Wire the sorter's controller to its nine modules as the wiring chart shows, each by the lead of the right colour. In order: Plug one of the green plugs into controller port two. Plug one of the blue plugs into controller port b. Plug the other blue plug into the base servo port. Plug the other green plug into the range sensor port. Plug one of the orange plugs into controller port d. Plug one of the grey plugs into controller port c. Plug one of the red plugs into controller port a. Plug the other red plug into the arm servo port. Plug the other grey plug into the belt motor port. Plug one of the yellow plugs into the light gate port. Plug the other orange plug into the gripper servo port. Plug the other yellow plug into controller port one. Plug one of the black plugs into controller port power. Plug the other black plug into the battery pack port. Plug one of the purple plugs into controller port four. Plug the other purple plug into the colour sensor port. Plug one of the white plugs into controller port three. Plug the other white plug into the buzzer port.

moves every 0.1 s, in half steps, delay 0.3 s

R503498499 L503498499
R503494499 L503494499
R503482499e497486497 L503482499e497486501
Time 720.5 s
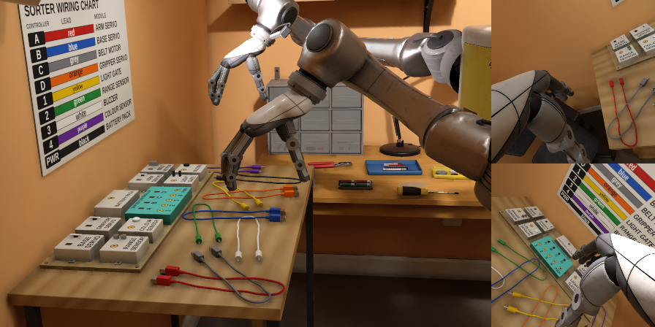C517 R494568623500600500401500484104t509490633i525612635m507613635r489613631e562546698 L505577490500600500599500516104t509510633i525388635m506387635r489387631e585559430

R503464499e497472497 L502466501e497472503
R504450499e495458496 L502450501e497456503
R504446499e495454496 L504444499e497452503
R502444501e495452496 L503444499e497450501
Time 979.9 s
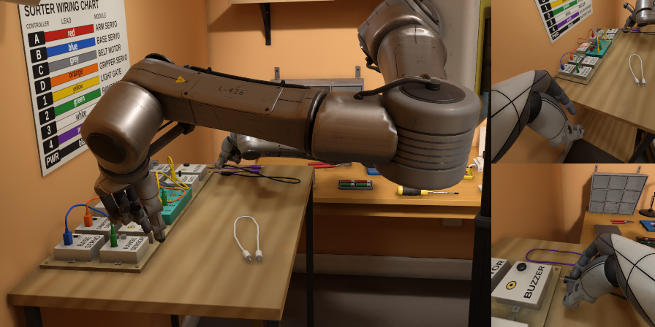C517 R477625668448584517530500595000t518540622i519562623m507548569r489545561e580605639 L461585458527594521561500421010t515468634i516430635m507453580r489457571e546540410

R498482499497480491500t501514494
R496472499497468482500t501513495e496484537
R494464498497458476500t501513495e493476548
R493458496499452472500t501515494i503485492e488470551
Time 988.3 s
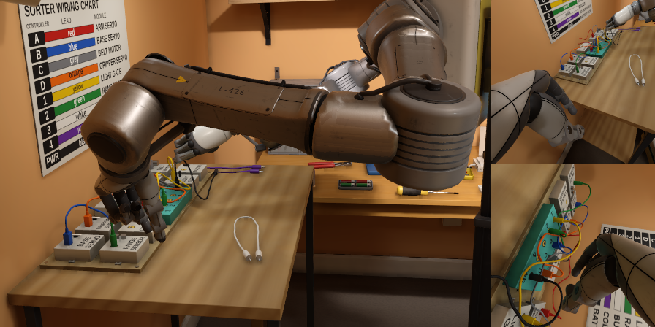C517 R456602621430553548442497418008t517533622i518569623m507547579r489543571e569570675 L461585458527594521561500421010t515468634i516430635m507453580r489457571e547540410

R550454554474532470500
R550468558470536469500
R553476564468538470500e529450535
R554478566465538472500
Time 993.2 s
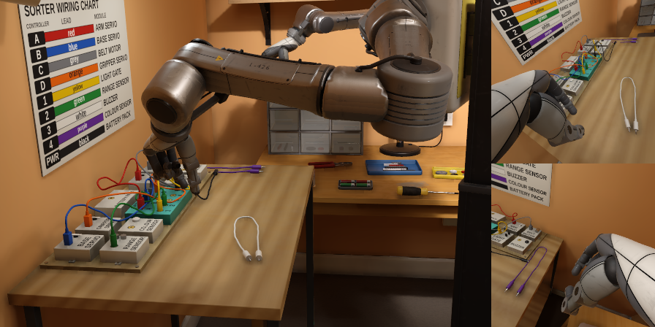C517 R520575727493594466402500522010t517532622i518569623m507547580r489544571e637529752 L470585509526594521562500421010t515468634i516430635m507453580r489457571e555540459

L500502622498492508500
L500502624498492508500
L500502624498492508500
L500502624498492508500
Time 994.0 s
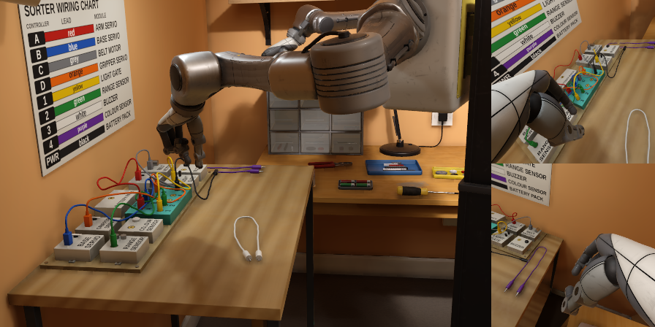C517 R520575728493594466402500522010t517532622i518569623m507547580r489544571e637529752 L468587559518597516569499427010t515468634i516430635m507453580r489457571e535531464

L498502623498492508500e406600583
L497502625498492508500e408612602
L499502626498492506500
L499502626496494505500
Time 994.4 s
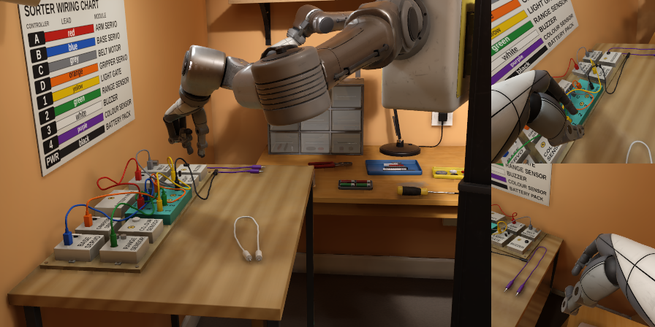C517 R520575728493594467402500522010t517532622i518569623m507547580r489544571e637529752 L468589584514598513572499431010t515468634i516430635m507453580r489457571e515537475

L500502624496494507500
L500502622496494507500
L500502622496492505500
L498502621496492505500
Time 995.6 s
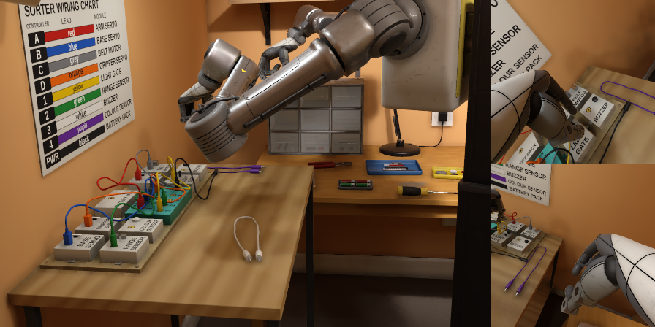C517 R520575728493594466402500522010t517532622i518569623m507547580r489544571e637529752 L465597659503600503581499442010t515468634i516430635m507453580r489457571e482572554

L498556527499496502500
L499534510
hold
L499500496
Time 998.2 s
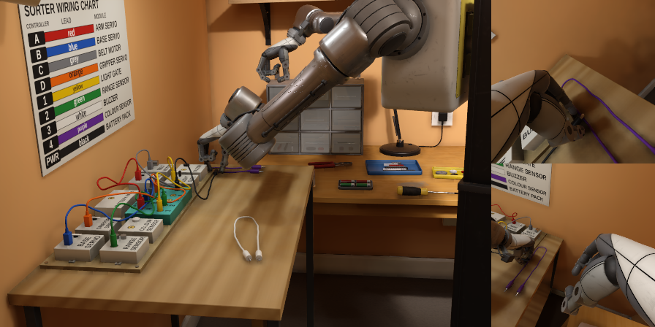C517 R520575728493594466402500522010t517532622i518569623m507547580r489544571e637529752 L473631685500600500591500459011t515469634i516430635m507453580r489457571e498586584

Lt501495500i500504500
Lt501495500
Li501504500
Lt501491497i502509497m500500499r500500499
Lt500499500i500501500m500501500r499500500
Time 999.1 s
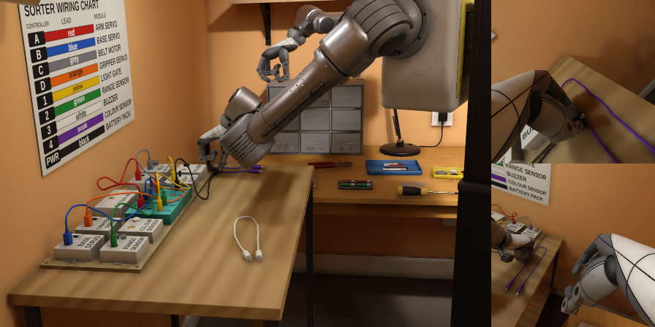C517 R520575728493594466402500522010t517532622i518569623m507547580r489544571e637529752 L473631685500600500591500459001t517462634i517437635m507453580r489457571e498586584

L547498467500526500500t500497499m500500497r500499497
L546500462500528500500t499497499i500503500
L544502462500528500500t499498500e488500452
L544502462499526497500t499498500m500500499e488496454
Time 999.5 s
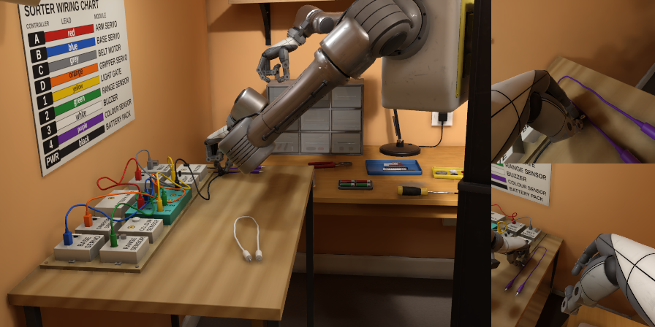C517 R520575728493594466402500522010t517532622i518569623m507547580r489544571e637529752 L480631681499600500586501448000t517459633i517439634m507453577r489456568e498587580

L542502461499526497500t499499499m500500499r500500499e489498456
L536502466499522497500t499497499i500504499m500500498r500500498e493500462
L530504472501518498500t500497499m500500497e495500471
L518504483t499499500i500502499r500499498
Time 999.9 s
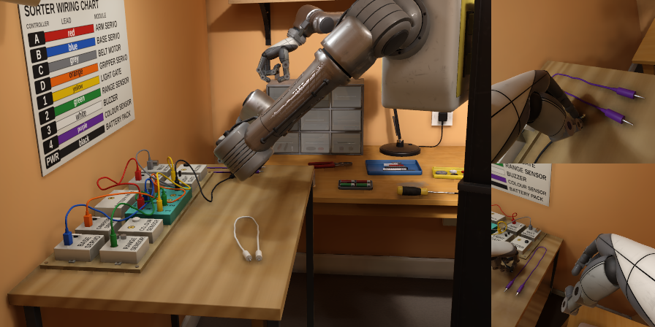C517 R520575728492594466402500522010t517532622i518569623m507547580r489544571e637529752 L489631674499600500574501433000t517458633i517439634m507453575r489455567e496588570

L509504492498504499500t499501501i500499500
Lt499502501m500500501r500500501
Lt499502501i499498501m500500502
hold
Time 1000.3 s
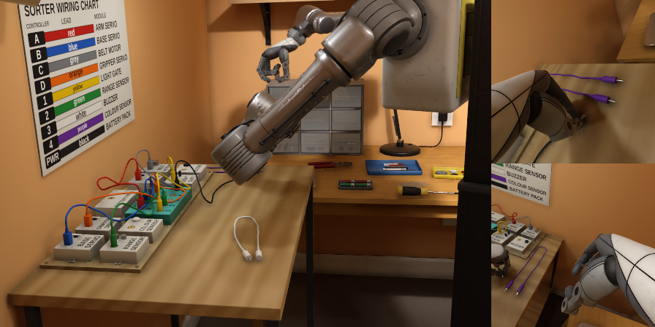C517 R520575728492594466402500522010t517532622i518569623m507547580r489544571e637529752 L493631670499600501567501426000t517457633i518440634m507453572r489455564e495588563

Lt500499500i500501500m500500499r500500499
Lt500499499i500502499
Lt500500499i500501499r500499499
hold
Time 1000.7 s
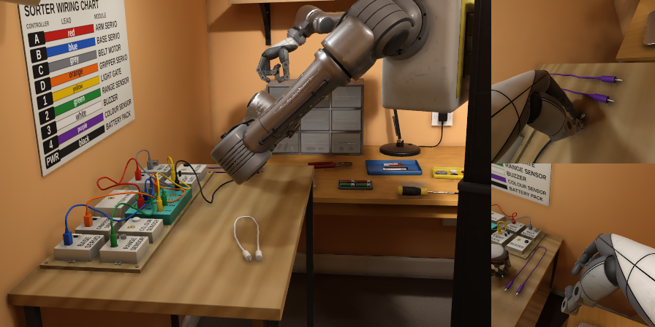C517 R520575728493594466402500522010t517532622i518569623m507547580r489544571e637529752 L494631670499600500566501425000t517459634i517438635m507453574r489455565e494588563

Lt500501500i500499500
Lt500503500i500498500
Lt499508500i500493500m500500502r500501502
Lt499508501i499490501r500502504
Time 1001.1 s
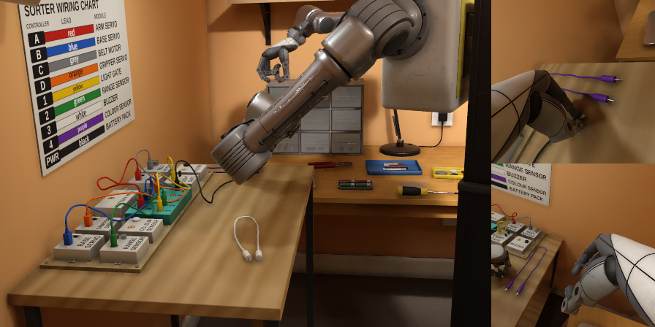C517 R520575728493594466402500522010t517532622i518569623m507547580r489544571e637529752 L494631670499600500566500425000t517459633i517438634m507453573r489454564e494588563

Lt499507501i499490501m500499504r500501505
L499494497503500499500i499496501m500499504r500501504
L497478495509500492500i500501500m500500502
L494460492518498483500i500503500m499500502r500501502
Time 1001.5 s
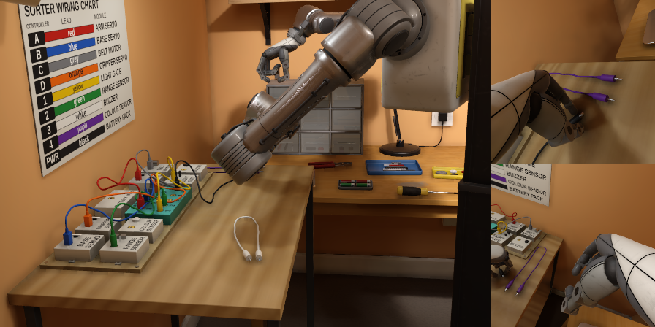C517 R520575728493594466402500522010t517532622i518569623m507547580r489544571e637529752 L494631670499600500567500425009t516467634i517429635m507453574r489456567e495588563

L482448479526498471500m499500502
L466448464533498462500
L453460451536496461500m500500502
L450476448533496464500m500501501
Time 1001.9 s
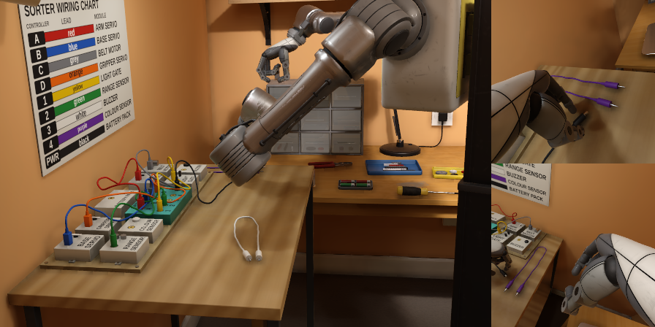C517 R520575728492594466402500522010t517532622i518569623m507547580r489544571e637529752 L493626669508599508567501426013t515469634i517428635m507452578r489457571e494587560

L456484454529498469500e499478420
L466488464523498476500
L480494479513498487500
hold
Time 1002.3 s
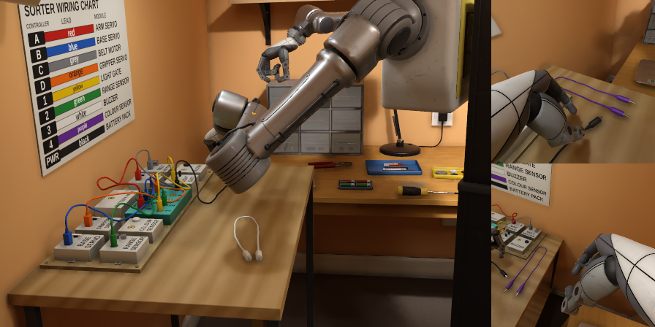C517 R520575728492594466402500522010t517532622i518569623m507547580r489544571e637529752 L486619662529591528569500427012t515469634i517429635m507453580r489457571e493585541

hold
hold
hold
hold
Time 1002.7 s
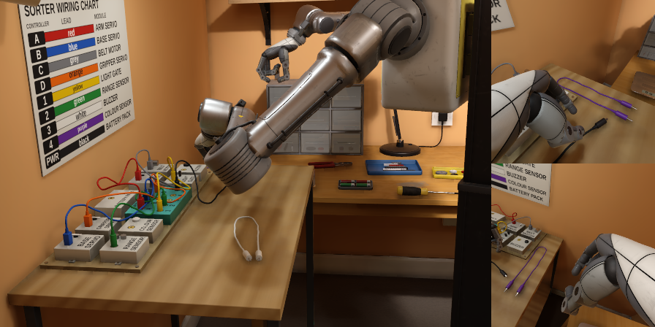C517 R520575728493594466402500522010t517532622i518569623m507547580r489544571e637529752 L482618658539584537569500428012t515469634i517429635m506453580r489457571e493582533

L503496499
hold
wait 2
Lt499502501i499498501
Lt498510502i499488502
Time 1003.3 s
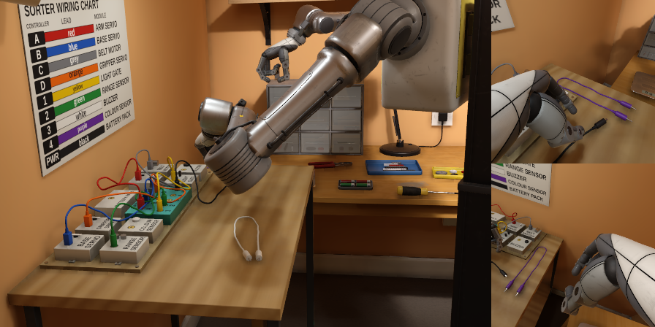C517 R520575728493594466402500522010t517532622i518569623m507547580r489544571e637529752 L482617658539584537569500428012t515469634i517429635m507453580r489457571e493582533

Lt496524502i499474502
Lt495533499i500468499
Lt495530497i500472497
Li501484497
hold
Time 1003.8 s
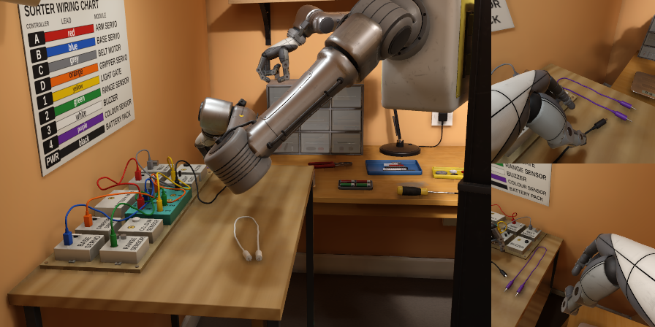C517 R520575728493594466402500522010t517532622i518569623m507547580r489544571e637529752 L482617658539584537569500428029t513480636i516416638m506453580r489457571e493582533

hold
hold
L503474497503490499500t501495501i500503501
L503454497503480499500t501491501i499506501
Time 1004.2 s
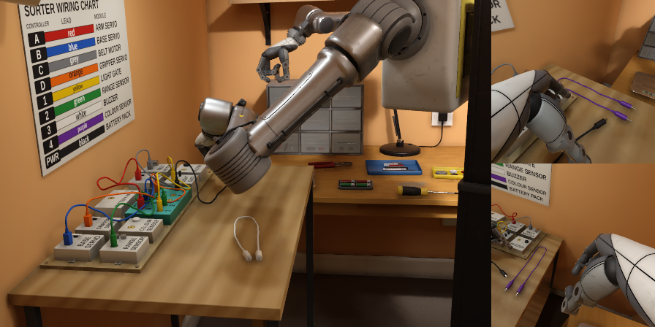C517 R520575728493594466402500522010t517532622i518569623m507547580r489544571e637529752 L482617658539584537569500428072t509510633i517388634m506453580r489457571e493582533

L509466497500474500500t502489501i500509501
L513498498500472500500t502490500i500510500
L515528499500474500500t502491499i500510500
L515540499501480498500t502491496i500510496
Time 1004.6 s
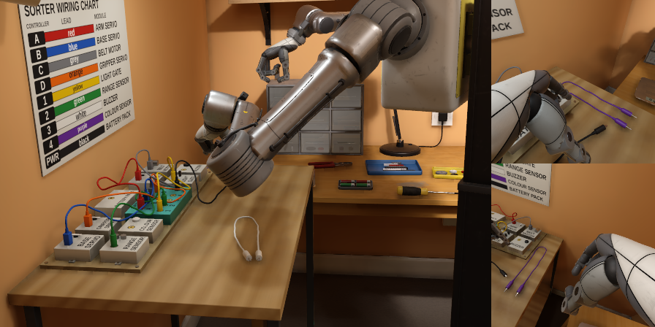C517 R520575728493594466402500522010t517532622i518569623m507547580r489544571e637529752 L482612658535584542576501435063t510503634i516394636m506453580r489457571e494583532

L511530499500488500500t502491493i500510493
Lt503491490i500510490
Lt502490491i500509491
Lt502490495i500509495
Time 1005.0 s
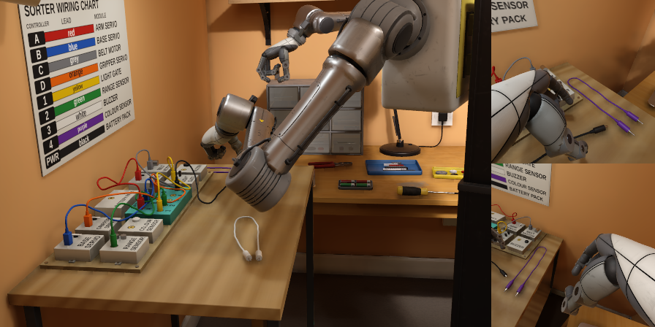C517 R520575728493594466402500522010t517532622i518569623m507547580r489544571e637529752 L484617658529583547585500447043t512490632i516408634m506453580r489457571e503593534

Lt502492498i501510498
Li501510500
Li501505500
Lt501497500i501505500
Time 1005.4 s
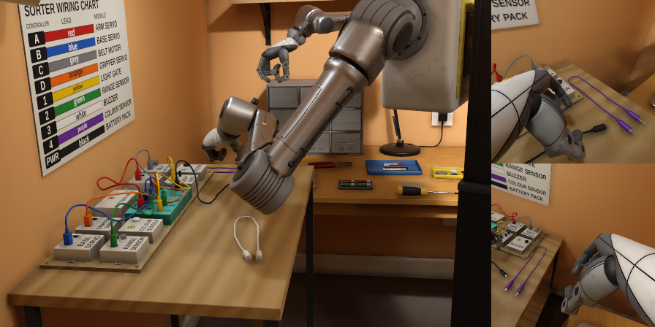C517 R520575728493594466402500522010t517532622i518569623m507547580r489544571e637529752 L484618659528584547586500448024t515478622i517420624m506453580r489457571e504594535

Lt501495500
Lt501496500
Lt501496500
Li500504499
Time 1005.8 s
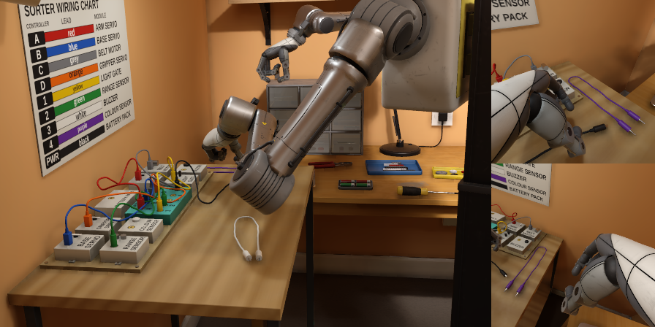C517 R520575728493594466402500522010t517532622i518569623m507547580r489544571e637529752 L484618659528584547586500448016t516473622i518429624m506453580r489457571e504594535

L513500517t500499500i499500500
L529504545
L539522561t500499500i500499500e513524563
L539548561
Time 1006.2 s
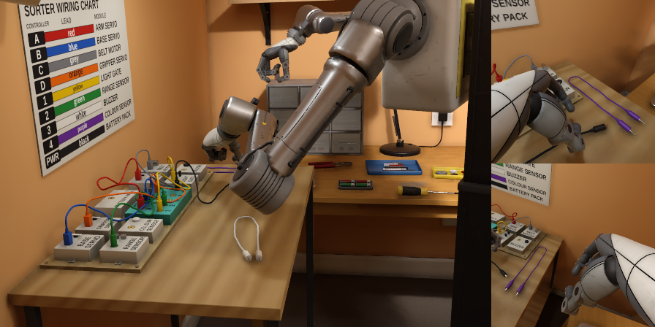C517 R520575728493594466402500522010t517532622i518569623m507547580r489544571e637529752 L484618659528584547586500448011t516469622i518431624m506453580r489457571e504594535

L526562538
L511566512500500500500
L501556496
L500540494
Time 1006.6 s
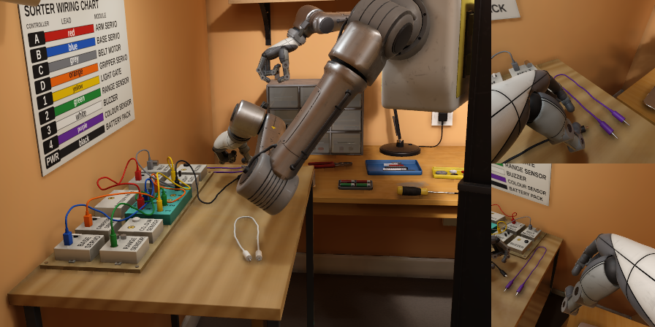C517 R520575728493594466402500522010t517532622i518569623m507547580r489544571e637529752 L491623669528584547586500448010t517468622i518431624m506453580r489457571e507599545

L501520496
L501508498
hold
hold
